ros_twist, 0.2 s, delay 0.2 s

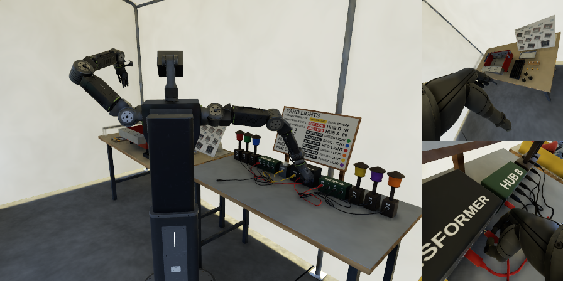R 175 -767 856, 42 -2 -91, -69 -66 -30, 2, tips 15 28 90, 15 48 91, 5 38 53, -9 36 47, -19 35 43. L 479 304 1407, 0 0 -100, -100 0 0, 81, tips 13 10 103, 18 -89 104, 3 -90 105, -11 -90 102, -24 -88 86. Base. Camera -1325 -78 1570, 96 -8 -28, -8 -100 0

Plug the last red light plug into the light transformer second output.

right_twist: {linear: {x: -0.007, y: 0.011, z: -0.006}, angular: {x: 0.00, y: 0.00, z: 0.00}}
right_gripper: {position: 0.000}
right_thumb: {thumb_x: 0.000, thumb_y: 0.000, thumb_z: 0.000}
right_index: {index_x: 0.000, index_y: 0.000, index_z: 0.000}
right_middle: {middle_x: 0.000, middle_y: 0.000, middle_z: 0.000}
right_ring: {ring_x: 0.000, ring_y: 0.000, ring_z: 0.000}
right_little: {little_x: 0.000, little_y: 0.000, little_z: 0.000}
left_twist: {linear: {x: 0.000, y: 0.000, z: 0.000}, angular: {x: 0.00, y: 0.00, z: 0.00}}
left_gripper: {position: 0.081}
left_thumb: {thumb_x: 0.000, thumb_y: 0.000, thumb_z: 0.000}
left_index: {index_x: 0.000, index_y: 0.000, index_z: 0.000}
left_middle: {middle_x: 0.000, middle_y: 0.000, middle_z: 0.000}
left_ring: {ring_x: 0.000, ring_y: 0.000, ring_z: 0.000}
left_little: {little_x: 0.000, little_y: 0.000, little_z: 0.000}
cmd_vel: {linear: {x: 0.000, y: 0.000}, angular: {z: 0.00}}
